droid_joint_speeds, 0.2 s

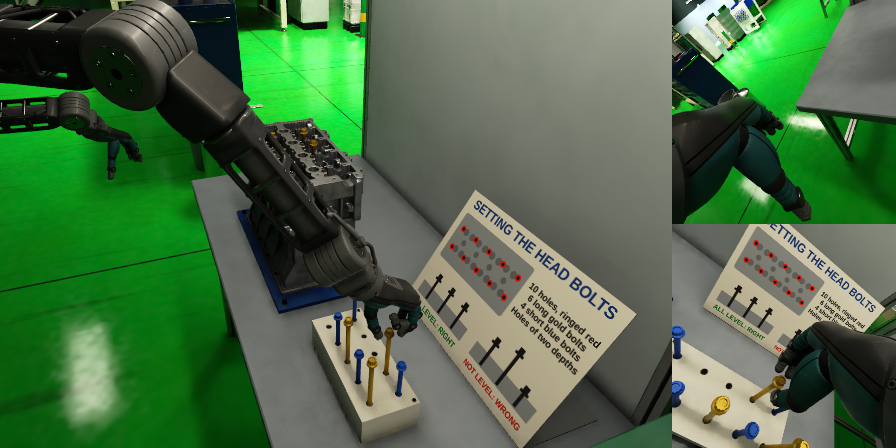R joints 9 98 -87 66 71 13 70, 176 -860 171, 0 0 -100, 64 -77 0, 23, tips 15 28 124, 24 66 125, 6 66 125, -10 40 66. L joints 40 12 -64 80 8 -70 62, 576 -4 163, 0 0 -100, -100 0 0, 96, tips 15 12 123, 21 -106 124, 4 -106 125, -13 -107 122. Torso joints 450. Camera -445 -968 782, 80 26 -54, 31 -95 0

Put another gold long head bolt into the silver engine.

[0.00, 0.00, 0.00, 0.00, 0.00, 0.00, 0.00, 0.78, 0.000, 0.012, 0.000, 0.000, -0.010, 0.000, -0.003, -0.016, -0.001, 0.000, 0.000, 0.000, 0.00, 0.00, 0.00, 0.00, 0.00, 0.00, 0.00, 0.00, 0.000, 0.000, 0.000, 0.000, 0.000, 0.000, 0.000, 0.000, 0.000, 0.000, 0.000, 0.000, 0.000]
